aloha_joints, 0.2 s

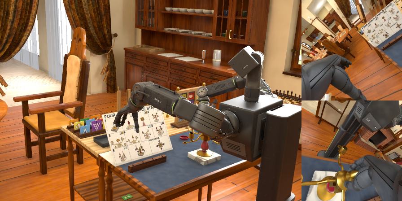R joints 112 49 -130 91 141 -79 -113, 443 -243 200, 0 0 -100, -72 69 0, 22, tips 12 22 105, 20 57 106, 5 56 106, -8 34 55, -18 33 50. L joints 52 126 -38 120 115 -58 6, 342 455 404, 0 0 -100, -100 0 0, 81, tips 13 10 103, 18 -89 104, 3 -90 105, -11 -90 102, -24 -88 86. Torso joints 762. Base. Camera -657 1361 918, 67 -69 -28, -71 -70 3
[0.906, 2.206, -0.663, 2.102, 2.002, -1.014, 0.110, 1.00, 0.013, 0.010, 0.103, 0.018, -0.089, 0.104, 0.003, -0.090, 0.105, -0.011, -0.090, 0.102, -0.024, -0.088, 0.086, 1.946, 0.862, -2.268, 1.591, 2.462, -1.378, -1.981, 0.27, 0.012, 0.022, 0.105, 0.020, 0.057, 0.106, 0.005, 0.056, 0.106, -0.008, 0.034, 0.055, -0.018, 0.033, 0.050, 0.762, 0.000, 0.000, 0.000]

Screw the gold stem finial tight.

[0.909, 2.207, -0.667, 2.105, 2.001, -1.012, 0.110, 1.00, 0.013, 0.010, 0.103, 0.018, -0.089, 0.104, 0.003, -0.090, 0.105, -0.011, -0.090, 0.102, -0.024, -0.088, 0.086, 1.949, 1.063, -2.215, 1.750, 2.387, -1.105, -1.508, 0.06, 0.013, 0.033, 0.102, 0.019, 0.051, 0.104, 0.005, 0.049, 0.104, -0.008, 0.034, 0.052, -0.018, 0.033, 0.048, 0.762, 0.000, 0.000, 0.000]
